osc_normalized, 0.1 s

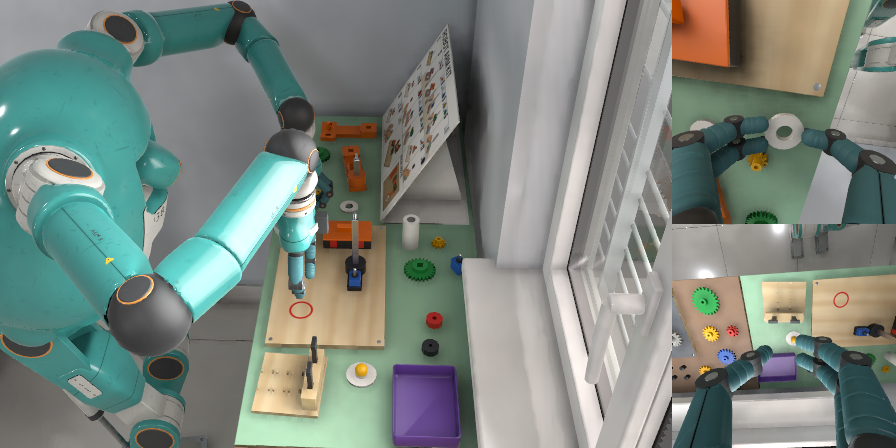R 397 -269 262, 0 0 -100, 13 99 0, 25, tips 0 -21 145, 12 21 146, -12 21 146. L 404 199 29, 0 0 -100, -100 4 0, 32, tips 0 26 129, 12 -23 130, -12 -23 130. Base. Camera 414 -1147 1114, 3 76 -65, 100 -7 -3

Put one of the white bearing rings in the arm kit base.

[0.000, 0.000, 0.000, 0.000, 0.000, 0.000, 0.60, 0.000, 0.000, 0.000, 0.000, 0.000, 0.000, 0.000, 0.000, 0.000, 0.043, -0.080, 0.107, 0.002, -0.001, 0.015, 0.73, 0.000, 0.000, 0.000, 0.000, 0.000, 0.000, 0.000, 0.000, 0.000, 0.000, 0.000, 0.000]
